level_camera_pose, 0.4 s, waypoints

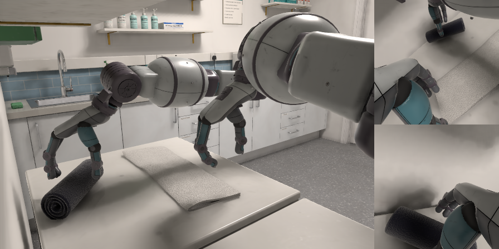R -290 279 635, -2 98 -20, -100 -1 9, 90, tips 21 3 153, 30 113 155, 6 113 155. L 83 238 629, 14 99 5, 91 -14 38, 60, tips 21 -18 153, 30 -98 155, 5 -98 155. Camera 1200, -1 26 97, 100 3 0
R428570409498598480400499509090t500500500i500500500m500500500 L521560407514599505591486538060t500500500i500500500m500500500

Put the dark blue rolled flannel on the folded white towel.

R428577409498598479400500509090i500499500 L521560407514599505591486538061
